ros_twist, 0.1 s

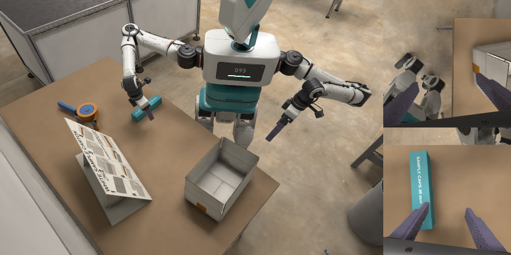R 161 -443 858, -22 14 -96, 73 68 -7, 80. L 324 177 982, 6 -29 -96, 83 -52 20, 126. Base. Camera 1043 -171 1853, -63 -2 -78, -7 100 3

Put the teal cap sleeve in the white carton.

right_twist: {linear: {x: -0.122, y: -0.183, z: -0.010}, angular: {x: -0.24, y: 0.12, z: 0.84}}
right_gripper: {position: 0.080}
left_twist: {linear: {x: 0.000, y: 0.000, z: 0.000}, angular: {x: 0.00, y: 0.00, z: 0.00}}
left_gripper: {position: 0.126}
cmd_vel: {linear: {x: 0.000, y: 0.000}, angular: {z: 0.00}}
